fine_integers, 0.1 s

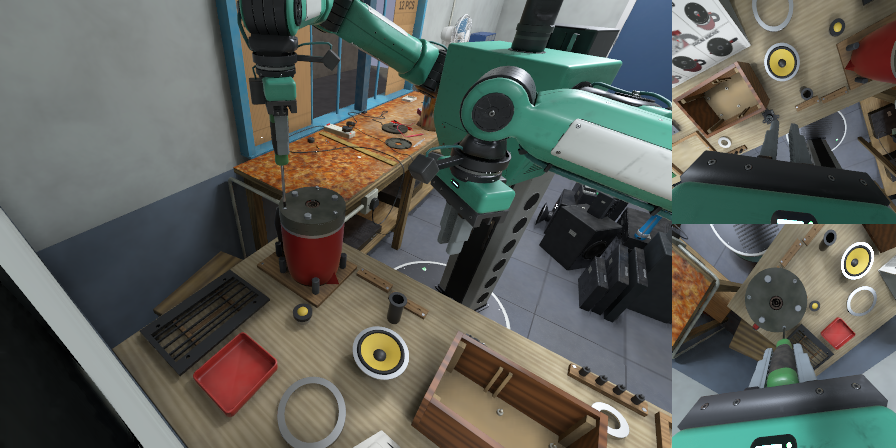R 667 -11 369, 0 0 -100, 21 98 0, 29. L 502 284 297, 0 0 -100, -22 -98 0, 15. Base. Camera 837 516 602, -39 -69 -61, -88 46 4
66658,-1140,36936,-3383,-31212,54,2895,50168,28375,29698,31211,-3486,-11,1543,0,0,0

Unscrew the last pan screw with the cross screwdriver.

66720,-1050,36953,-10184,-29683,66,0,50180,28366,29717,31210,-3486,-6,1543,4,-6,-2
